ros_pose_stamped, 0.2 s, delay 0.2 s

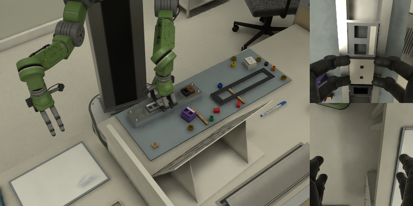R 407 -428 92, 0 0 -100, 97 25 0, 126, tips 18 -74 147, 18 74 147, -18 74 147, -18 -74 147. L 463 19 40, -1 -1 -100, -99 -17 1, 32, tips 19 25 130, 18 -23 130, -18 -23 129, -18 24 129. Base. Camera 1370 -361 1129, -63 24 -74, 37 93 -2
right_pose: {position: {x: 0.4071, y: -0.4283, z: 0.0918}, orientation: {x: 0.611, y: 0.792, z: 0.001, w: 0.001}}
right_gripper: {position: 0.1261}
right_thumb: {thumb_x: 0.0184, thumb_y: -0.0738, thumb_z: 0.1467}
right_index: {index_x: 0.0184, index_y: 0.0737, index_z: 0.1467}
right_middle: {middle_x: -0.0184, middle_y: 0.0737, middle_z: 0.1467}
right_ring: {ring_x: -0.0184, ring_y: -0.0737, ring_z: 0.1467}
left_pose: {position: {x: 0.4627, y: 0.0188, z: 0.0401}, orientation: {x: 0.764, y: -0.645, z: 0.000, w: 0.006}}
left_gripper: {position: 0.0316}
left_thumb: {thumb_x: 0.0186, thumb_y: 0.0245, thumb_z: 0.1297}
left_index: {index_x: 0.0184, index_y: -0.0230, index_z: 0.1301}
left_middle: {middle_x: -0.0184, middle_y: -0.0233, middle_z: 0.1295}
left_ring: {ring_x: -0.0184, ring_y: 0.0240, ring_z: 0.1294}
base: {forward: 0.0000, left: 0.0000, turn_left: 0.000}

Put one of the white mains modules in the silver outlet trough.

right_index: {index_x: 0.0184, index_y: 0.0736, index_z: 0.1467}
right_middle: {middle_x: -0.0184, middle_y: 0.0736, middle_z: 0.1467}
right_ring: {ring_x: -0.0184, ring_y: -0.0736, ring_z: 0.1467}
left_pose: {position: {x: 0.4627, y: 0.0191, z: 0.0404}, orientation: {x: 0.767, y: -0.642, z: 0.002, w: 0.010}}
left_gripper: {position: 0.0299}
left_thumb: {thumb_x: 0.0186, thumb_y: 0.0256, thumb_z: 0.1298}
left_index: {index_x: 0.0184, index_y: -0.0240, index_z: 0.1301}
left_middle: {middle_x: -0.0184, middle_y: -0.0233, middle_z: 0.1304}
left_ring: {ring_x: -0.0184, ring_y: 0.0240, ring_z: 0.1304}
base: {forward: 0.0000, left: -0.0001, turn_left: 0.000}
